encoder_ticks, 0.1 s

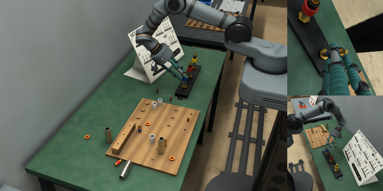R joints 19 -20 64 85 -40 86 54, 443 -121 103, -63 -25 -73, -68 -26 68, 30. Torso joints 871. Base. Camera 165 1161 892, 29 -76 -58, -93 -36 0
2266,1823,2779,3017,1596,3023,2667,30,871,0,0,2048

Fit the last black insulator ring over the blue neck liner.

2268,1821,2776,3021,1599,3018,2669,41,871,0,0,2048
